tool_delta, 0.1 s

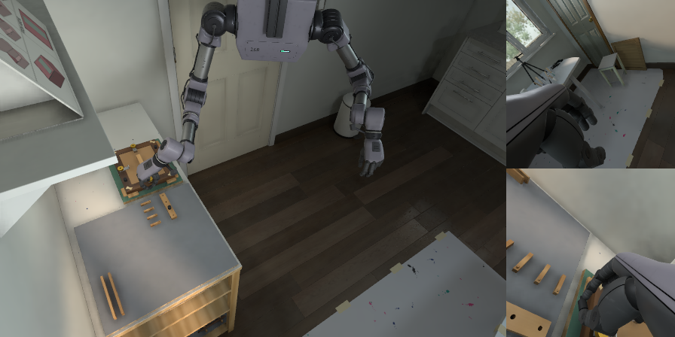R -358 1067 855, -8 99 11, -92 -3 -40, 5, tips 15 31 124, 22 60 125, 5 44 68, -12 41 61, -27 39 54. L 533 940 895, -1 100 -1, -4 1 100, 34, tips 15 -23 124, 23 -71 125, 5 -71 125, -11 -40 66, -27 -38 60. Base. Camera 1142, 6 73 68, 100 -8 0

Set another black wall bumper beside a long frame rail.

R500498500500500501495t500504499i500497499m500500500r500500500l500500500 L500500500500500500501t500500500i500500500m500500499r500500500l500500499 B500500500
